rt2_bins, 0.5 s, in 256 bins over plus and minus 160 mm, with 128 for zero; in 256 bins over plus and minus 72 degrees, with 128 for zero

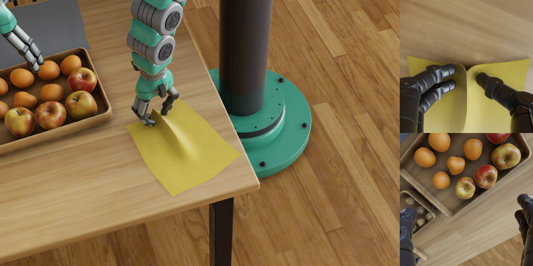R 706 -433 233, 0 0 -100, 9 100 0, 126, tips 0 -75 146, 12 74 147, -12 74 147. L 633 -128 17, 1 -1 -100, -71 70 -1, 24, tips 0 21 144, 12 -20 145, -12 -20 146. Camera 1632 198 1259, -61 -13 -78, -19 98 -2

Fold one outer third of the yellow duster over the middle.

0 128 128 128 128 128 128 0 128 128 128 128 128 128 128 128 128 127 127 147 128 129 142 182 128 133 128 128 122 128 128 124 130
